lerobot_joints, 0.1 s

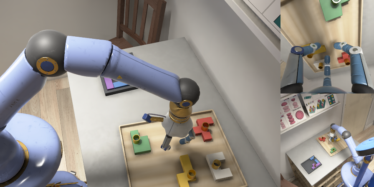R joints -5 42 -17 81 13 60 -54, 598 -54 106, -1 0 -100, 77 64 0, 42, tips 0 -29 146, 25 15 146, -25 15 147. Torso joints 543. Base. Camera 393 -410 864, 15 59 -79, 97 -24 1
{"j1.pos": -5.1, "j2.pos": 41.7, "j3.pos": -16.9, "j4.pos": 80.8, "j5.pos": 13.0, "j6.pos": 59.8, "j7.pos": -53.9, "grip.pos": 29, "thumb_x.pos": 0.0, "thumb_y.pos": -28.6, "thumb_z.pos": 146.2, "index_x.pos": 24.8, "index_y.pos": 14.6, "index_z.pos": 146.1, "middle_x.pos": -25.1, "middle_y.pos": 14.6, "middle_z.pos": 146.5, "t1.pos": 542.9, "forward.pos": 0.0, "left.pos": 0.0, "turn_left.pos": 0.0}

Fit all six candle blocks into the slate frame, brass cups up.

{"j1.pos": -1.5, "j2.pos": 45.0, "j3.pos": -17.7, "j4.pos": 75.5, "j5.pos": 14.2, "j6.pos": 61.3, "j7.pos": -52.4, "grip.pos": 29, "thumb_x.pos": 0.0, "thumb_y.pos": -28.8, "thumb_z.pos": 146.2, "index_x.pos": 24.4, "index_y.pos": 14.0, "index_z.pos": 146.2, "middle_x.pos": -24.9, "middle_y.pos": 14.0, "middle_z.pos": 146.7, "t1.pos": 542.9, "forward.pos": 0.1, "left.pos": 0.0, "turn_left.pos": 0.0}
